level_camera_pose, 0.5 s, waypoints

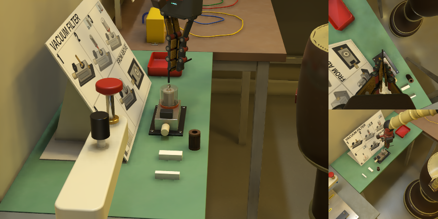R 27 481 1229, -5 100 0, 79 4 -61, 2. Camera 616, 0 44 90, 100 1 0
R507620557495600500579504439002

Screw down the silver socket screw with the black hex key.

R503620559496600498599504484000
